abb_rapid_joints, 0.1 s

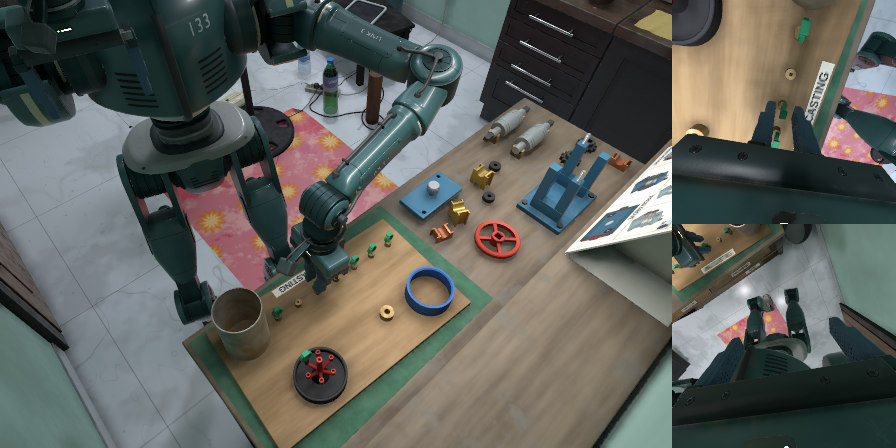R joints 136 37 -82 119 -40 101 -91, 246 -109 420, 0 0 -100, 0 -100 0, 110. L joints 84 37 -102 104 83 -70 -9, 435 115 57, 2 -11 -99, -98 -22 1, 22. Torso joints 436. Base. Camera 842 -41 808, -54 26 -80, 43 90 1
T_ROB_R: MoveAbsJ [135.9,37.2,-82.4,118.7,-40.0,100.6,-90.9], vmax, fine, tool0;
T_ROB_R: g_MoveTo 110.0;
T_ROB_L: MoveAbsJ [84.0,37.1,-102.0,104.2,82.7,-70.1,-9.2], vmax, fine, tool0;
T_ROB_L: g_MoveTo 22.1;
Set_torso [435.9];
Set_base [0.0,0.0,0.0];

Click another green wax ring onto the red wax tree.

T_ROB_L: g_MoveTo 7.1;
Set_base [-0.2,0.2,0.0];
